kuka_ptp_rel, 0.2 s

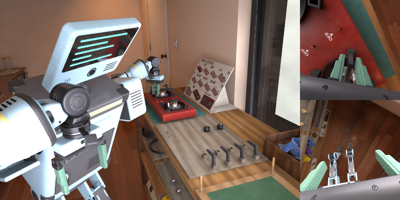R joints 137 45 -78 125 -62 103 -95, 352 -175 1110, 0 0 -100, 0 -100 0, 110. L joints -56 31 105 84 82 -108 -149, -121 731 996, 0 0 -100, -99 -15 0, 24. Torso joints 408. Base. Camera 818 -445 1479, -61 72 -33, 78 62 -8

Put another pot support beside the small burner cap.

L: PTP_REL {A1 -2.82, A2 0.74, A3 4.09, A4 0.91, A5 2.53, A6 -3.09, A7 2.37}
